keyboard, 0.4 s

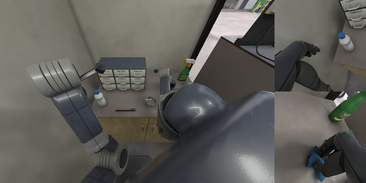R 270 596 581, 1 100 -3, 79 1 62, 11, tips 16 33 124, 21 60 125, 4 57 125, -13 55 122, -28 60 109. L -235 331 240, 0 100 0, 71 0 -71, 96, tips 15 12 123, 21 -106 124, 4 -106 125, -13 -107 122, -28 -104 102. Head -45 48. Camera 612, 0 75 67, 100 0 0

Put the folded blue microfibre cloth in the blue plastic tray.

R> x11 thumb 0 5 0 index 1 -6 0 middle 0 -5 0 ring 0 -6 -1 little 0 -7 0
